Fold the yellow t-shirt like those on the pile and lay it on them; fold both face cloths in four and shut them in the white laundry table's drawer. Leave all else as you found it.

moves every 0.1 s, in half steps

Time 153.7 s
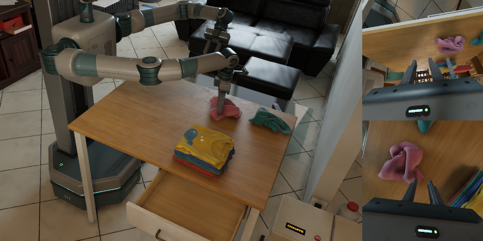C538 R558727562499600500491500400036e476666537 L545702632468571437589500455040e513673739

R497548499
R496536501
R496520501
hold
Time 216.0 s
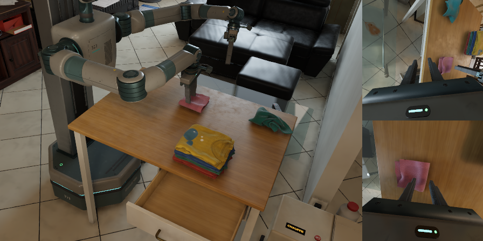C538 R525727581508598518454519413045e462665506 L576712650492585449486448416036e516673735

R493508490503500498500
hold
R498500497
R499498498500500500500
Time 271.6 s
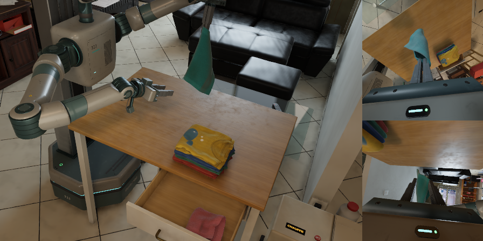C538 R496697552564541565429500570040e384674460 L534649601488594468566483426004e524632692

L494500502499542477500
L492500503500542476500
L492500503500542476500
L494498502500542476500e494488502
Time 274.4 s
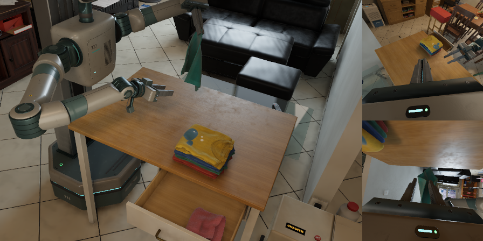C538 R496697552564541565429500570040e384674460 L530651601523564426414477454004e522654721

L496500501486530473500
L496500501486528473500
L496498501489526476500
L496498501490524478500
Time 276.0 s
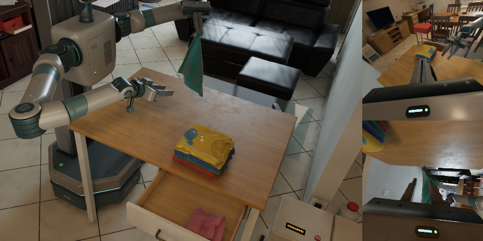C538 R497697552564541565429500570040e384674460 L529651601513546412401500485004e519667730

hold
hold
hold
hold
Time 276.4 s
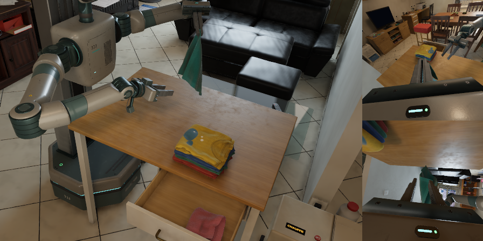C538 R497697552564541565429500570040e384674460 L529651601513546412401500485004e519667730

hold
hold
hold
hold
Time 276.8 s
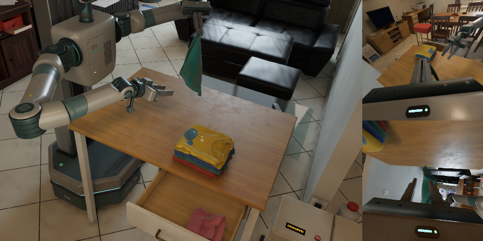C538 R497697552564541565429500570040e384674460 L529651601513546412401500485004e519667730

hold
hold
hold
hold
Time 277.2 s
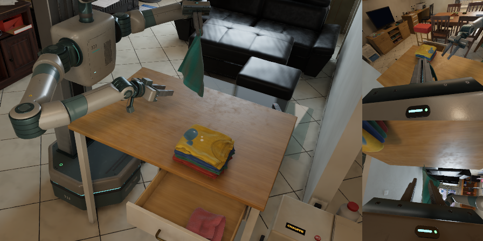C538 R497697552564541565429500570040e384674460 L529651601513546412401500485004e519667730

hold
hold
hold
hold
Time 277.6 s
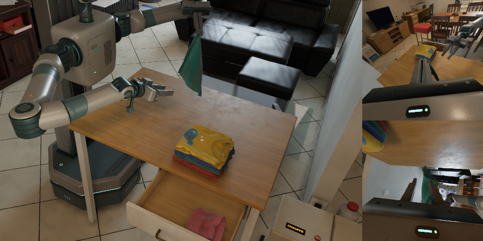C538 R497697552564541565429500570040e384674460 L529651601513546412401500485004e519667730

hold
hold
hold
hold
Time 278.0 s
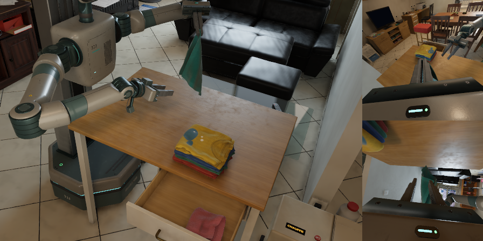C538 R497697552564541565429500570040e384674460 L529651601513546412401500485004e519667730

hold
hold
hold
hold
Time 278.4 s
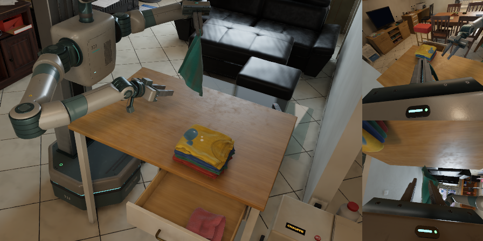C538 R497697552564541565429500570040e384674460 L529651601513546412401500485004e519667730

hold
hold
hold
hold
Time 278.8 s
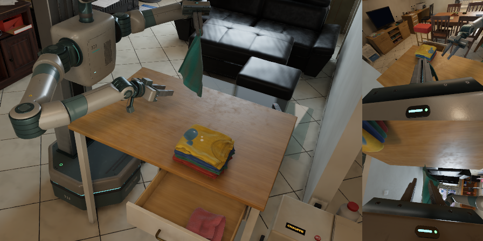C538 R497697552564541565429500570040e384674460 L529651601513546412401500485004e519667730

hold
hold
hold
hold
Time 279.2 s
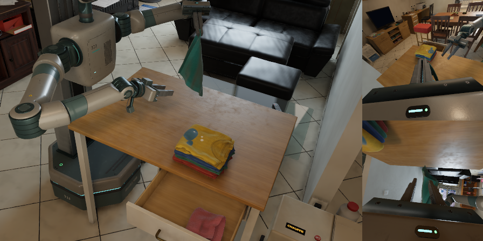C538 R497697552564541565429500570040e384674460 L529651601513546412401500485004e519667730

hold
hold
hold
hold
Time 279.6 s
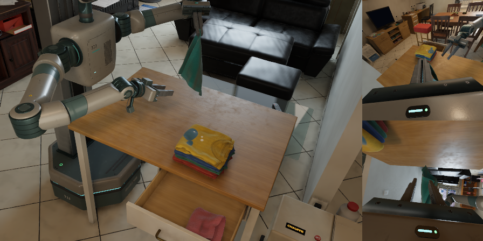C538 R497697552564541565429500570040e384674460 L529651601513546412401500485004e519667730

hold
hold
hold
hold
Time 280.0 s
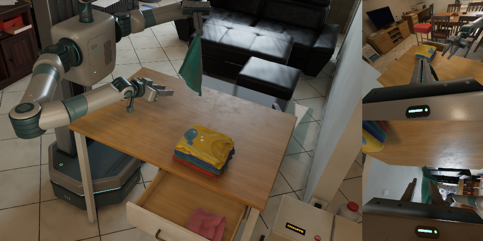C538 R497697552564541565429500570040e384674460 L529651601513546412401500485004e519667730

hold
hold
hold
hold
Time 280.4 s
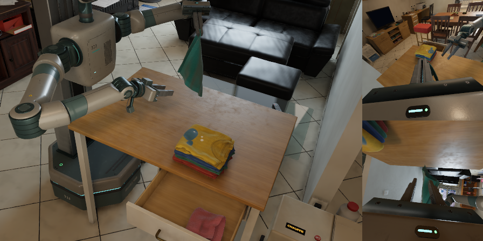C538 R497697552564541565429500570040e384674460 L529651601513546412401500485004e519667730

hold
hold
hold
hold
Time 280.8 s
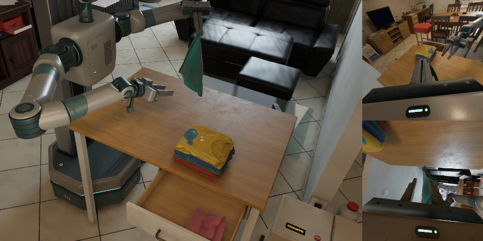C538 R497697552564541565429500570040e384674460 L529651601513546412401500485004e519667730

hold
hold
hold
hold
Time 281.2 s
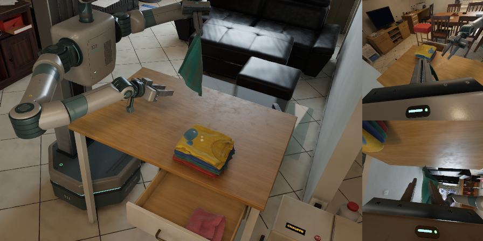C538 R497697552564541565429500570040e384674460 L529651601513546412401500485004e519667730

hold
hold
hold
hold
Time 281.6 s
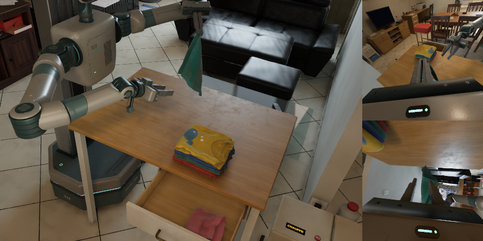C538 R497697552564541565429500570040e384674460 L529651601513546412401500485004e519667730

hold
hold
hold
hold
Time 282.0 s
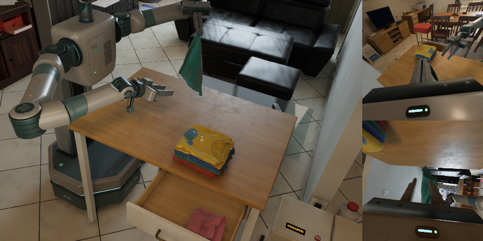C538 R497697552564541565429500570040e384674460 L529651601513546412401500485004e519667730

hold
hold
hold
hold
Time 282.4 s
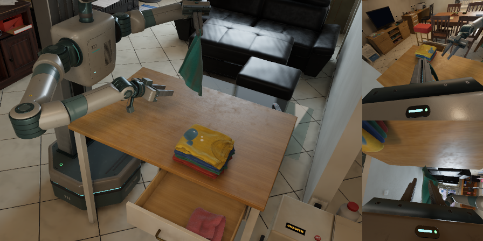C538 R497697552564541565429500570040e384674460 L529651601513546412401500485004e519667730

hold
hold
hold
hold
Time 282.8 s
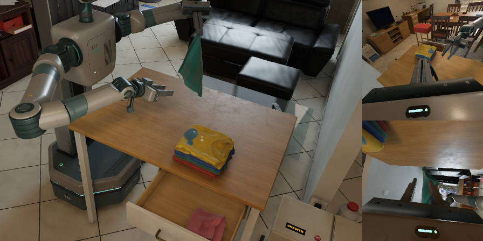C538 R497697552564541565429500570040e384674460 L529651601513546412401500485004e519667730

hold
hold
R500498514
R503496529500502500500
R504496555498504501500
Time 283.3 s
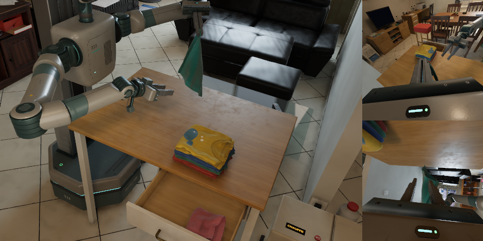C538 R497697554564541565429500571040e385673460 L529651601513546412401500485004e519667730

R505496577498506501500e567470512
R505496596497506502500
R505496606497508502500
R506496610498508504500
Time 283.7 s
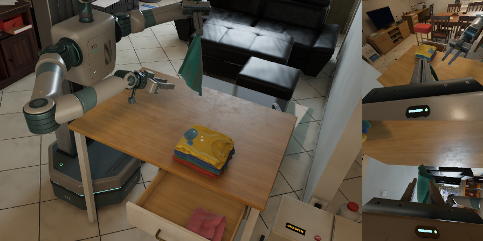C538 R498697567566543562431500573040e397670462 L529651601513546412401500485004e519667730

R505494613499508503500
R505492613500508500500e632520547
R504492614500510500500
R502494613498510501500
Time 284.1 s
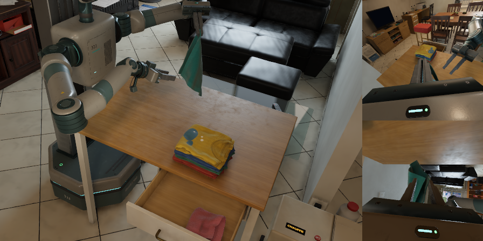C538 R499696585568544559435500576040e417673469 L529651601513546412401500485004e519667730

R502496605498508501492
R503498585498506501500e606506563
R502498562e576502554
R499498537e543498531
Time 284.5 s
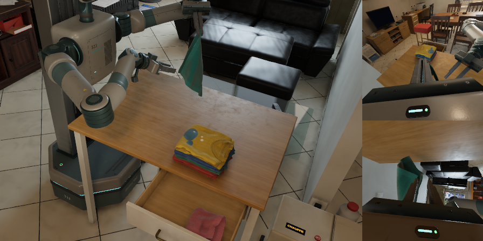C538 R500696600570545556438500578032e436674480 L529651601513546412401500485004e519666730

hold
L496496498
hold
hold
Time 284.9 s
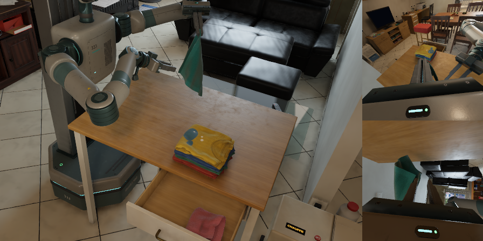C538 R500696602570545555438500578032e439674482 L529651601513546412401500485004e519667730

hold
hold
hold
R495498496
